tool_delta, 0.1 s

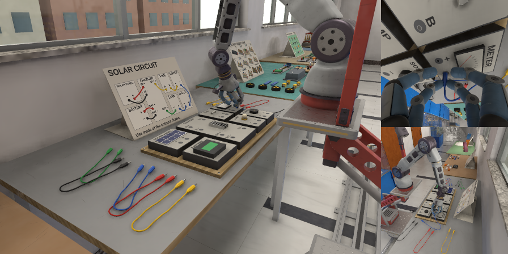R 206 384 1245, 36 91 23, -62 5 79, 22, tips 18 -20 131, 18 18 128, -18 11 147, -18 -10 147. Base. Camera 451, 0 37 93, 100 1 0

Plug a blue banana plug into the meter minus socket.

R501499503500501500501t500499500i500499500m500486495r500513496
